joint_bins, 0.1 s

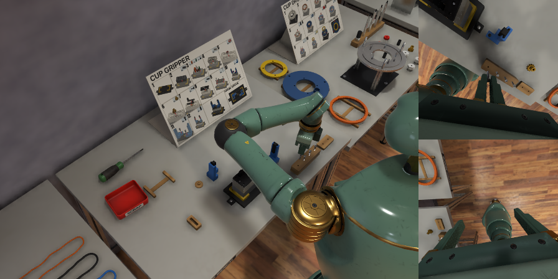R joints 143 84 -113 131 -119 130 -129, 330 -360 233, 0 0 -100, -77 -64 0, 110. L joints 101 26 -93 112 -122 106 103, 419 69 121, 0 0 -100, 78 -63 0, 8. Torso joints 304. Base. Camera -324 598 1184, 62 -17 -76, -26 -97 0

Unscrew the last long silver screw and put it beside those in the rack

128 128 128 128 128 128 128 255 125 128 127 128 126 126 129 0 128 128 128 128
